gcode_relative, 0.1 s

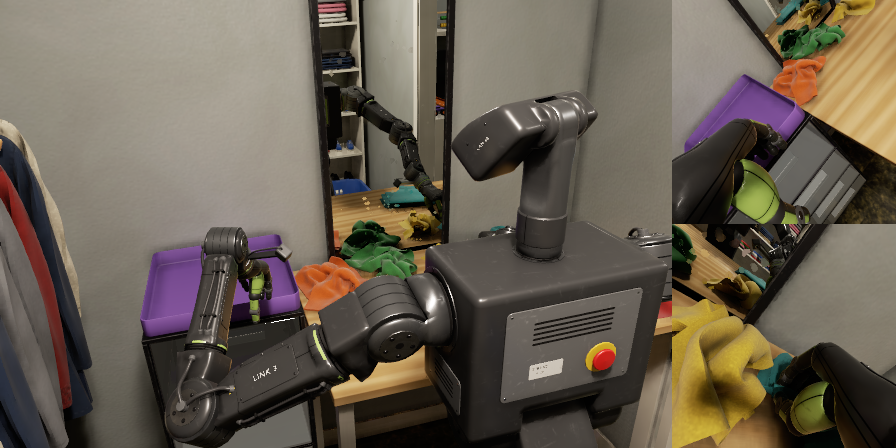R 752 -334 816, 38 -10 -92, 88 -25 40, 1, tips 17 46 119, 20 62 124, 4 62 124, -12 62 122, -28 65 110. L 420 380 993, 0 0 -100, -94 34 0, 74, tips 15 -2 125, 21 -91 125, 4 -91 125, -12 -92 122, -27 -94 107. Base. Camera -544 412 1580, 90 -19 -40, -24 -97 -6

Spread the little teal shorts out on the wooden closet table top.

T1 G91 G1 X0.0 Y0.4 Z-0.7 A0.0 B0.0 C0.0 S0.0
T1 M100 (thumb) 1.0 1.0 -1.5
T1 M100 (index) 0.0 -1.2 -1.5
T1 M100 (middle) -0.1 -1.5 -0.6
T1 M100 (ring) 0.0 -2.3 0.0
T1 M100 (little) 0.0 -1.6 0.0
T2 G91 G1 X0.0 Y0.0 Z0.0 A0.0 B0.0 C0.0 S74.1
